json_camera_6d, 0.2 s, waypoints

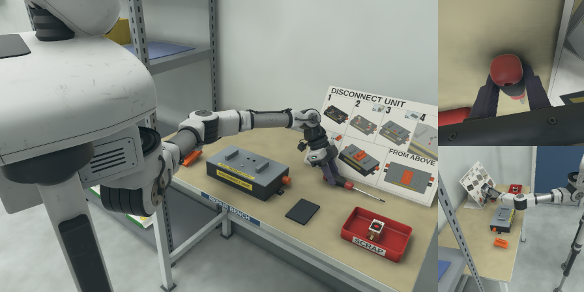R 391 111 1087, 43 90 10, 65 -38 65, 32. Base. Camera 649, -3 -88 -48
{"arm": {"position": [0.391, 0.111, 1.087], "rotation": [-0.625, 0.215, 0.750, 0.655, -0.379, 0.654], "gripper": 0.032}, "base": [0.000, 0.000, 0.000]}

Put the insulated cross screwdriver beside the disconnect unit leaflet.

{"arm": {"position": [0.392, 0.114, 1.090], "rotation": [-0.633, 0.195, 0.749, 0.654, -0.382, 0.653], "gripper": 0.046}, "base": [0.000, 0.000, 0.000]}
